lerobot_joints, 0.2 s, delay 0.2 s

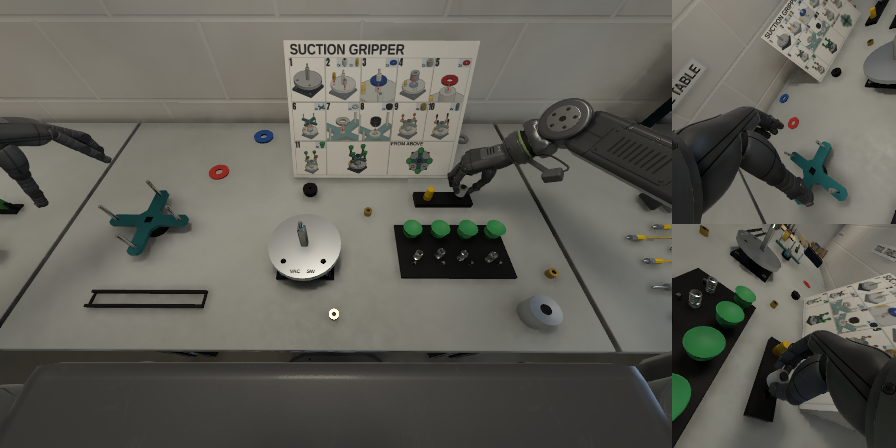R joints 80 68 -88 91 119 -62 -63, 500 -294 60, 0 0 -100, 24 97 0, 16, tips 13 25 104, 20 52 105, 5 54 105, -8 34 52, -18 33 47. L joints 92 103 -72 121 104 -70 -6, 382 397 222, 0 0 -100, -90 43 0, 81, tips 13 10 103, 18 -89 104, 3 -90 105, -11 -90 102, -24 -88 86. Torso joints 690. Base. Head 0 57. Camera 122 0 497, 54 0 -84, 0 -100 0
{"right_j1.pos": 79.8, "right_j2.pos": 67.6, "right_j3.pos": -87.8, "right_j4.pos": 91.5, "right_j5.pos": 118.6, "right_j6.pos": -62.2, "right_j7.pos": -62.5, "right_grip.pos": 19, "right_thumb_x.pos": 12.7, "right_thumb_y.pos": 24.6, "right_thumb_z.pos": 104.1, "right_index_x.pos": 20.1, "right_index_y.pos": 51.5, "right_index_z.pos": 105.2, "right_middle_x.pos": 5.3, "right_middle_y.pos": 54.0, "right_middle_z.pos": 105.1, "right_ring_x.pos": -8.4, "right_ring_y.pos": 33.7, "right_ring_z.pos": 52.3, "right_little_x.pos": -17.6, "right_little_y.pos": 33.1, "right_little_z.pos": 47.2, "left_j1.pos": 92.2, "left_j2.pos": 103.2, "left_j3.pos": -72.2, "left_j4.pos": 121.2, "left_j5.pos": 104.0, "left_j6.pos": -70.3, "left_j7.pos": -6.1, "left_grip.pos": 100, "left_thumb_x.pos": 12.7, "left_thumb_y.pos": 10.3, "left_thumb_z.pos": 103.3, "left_index_x.pos": 17.7, "left_index_y.pos": -89.0, "left_index_z.pos": 104.3, "left_middle_x.pos": 3.3, "left_middle_y.pos": -89.5, "left_middle_z.pos": 105.2, "left_ring_x.pos": -10.5, "left_ring_y.pos": -90.1, "left_ring_z.pos": 102.1, "left_little_x.pos": -23.7, "left_little_y.pos": -87.9, "left_little_z.pos": 85.7, "t1.pos": 690.2, "forward.pos": 0.0, "left.pos": 0.0, "turn_left.pos": 0.0, "pan.pos": 0.1, "tilt.pos": 57.2}

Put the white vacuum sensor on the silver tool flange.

{"right_j1.pos": 84.1, "right_j2.pos": 65.5, "right_j3.pos": -88.4, "right_j4.pos": 107.3, "right_j5.pos": 115.9, "right_j6.pos": -63.0, "right_j7.pos": -54.5, "right_grip.pos": 1, "right_thumb_x.pos": 13.1, "right_thumb_y.pos": 35.7, "right_thumb_z.pos": 101.1, "right_index_x.pos": 19.1, "right_index_y.pos": 46.9, "right_index_z.pos": 103.1, "right_middle_x.pos": 5.4, "right_middle_y.pos": 48.4, "right_middle_z.pos": 103.0, "right_ring_x.pos": -8.3, "right_ring_y.pos": 33.6, "right_ring_z.pos": 49.2, "right_little_x.pos": -17.4, "right_little_y.pos": 33.1, "right_little_z.pos": 44.9, "left_j1.pos": 92.2, "left_j2.pos": 103.1, "left_j3.pos": -72.2, "left_j4.pos": 121.1, "left_j5.pos": 104.0, "left_j6.pos": -70.3, "left_j7.pos": -6.1, "left_grip.pos": 100, "left_thumb_x.pos": 12.6, "left_thumb_y.pos": 10.3, "left_thumb_z.pos": 103.3, "left_index_x.pos": 17.8, "left_index_y.pos": -89.0, "left_index_z.pos": 104.3, "left_middle_x.pos": 3.3, "left_middle_y.pos": -89.5, "left_middle_z.pos": 105.2, "left_ring_x.pos": -10.6, "left_ring_y.pos": -90.1, "left_ring_z.pos": 102.1, "left_little_x.pos": -23.7, "left_little_y.pos": -87.9, "left_little_z.pos": 85.7, "t1.pos": 690.1, "forward.pos": 0.0, "left.pos": 0.1, "turn_left.pos": 0.0, "pan.pos": 0.0, "tilt.pos": 57.2}
